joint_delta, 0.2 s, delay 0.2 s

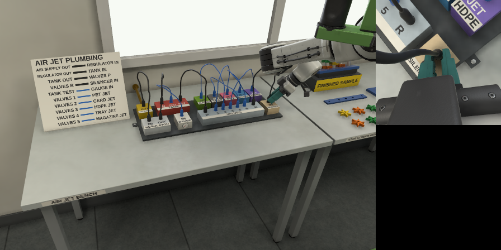R joints 27 61 95 74 -32 -97 -122, 627 -437 63, 57 16 -81, 27 -96 0, 15. Torso joints 545. Base. Camera 419 825 755, 37 -73 -57, -88 -47 2

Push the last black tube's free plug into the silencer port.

R506501496512498485492515 B500500500
